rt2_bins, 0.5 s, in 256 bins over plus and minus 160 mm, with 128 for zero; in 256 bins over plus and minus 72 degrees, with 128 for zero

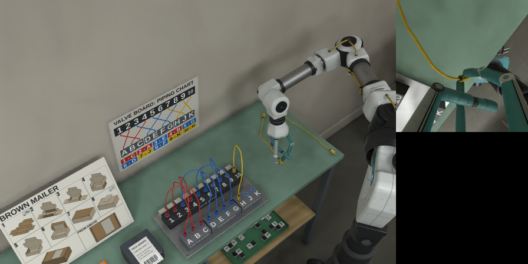R 354 -259 113, -18 10 -98, -85 48 20, 38, tips 0 54 154, 10 3 200, -11 3 200. Base. Camera 272 938 1565, 23 -63 -74, -95 -32 -2

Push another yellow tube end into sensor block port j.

0 171 199 139 104 89 135 222 128 128 128 128 128 128 128 128 128 128 128 128
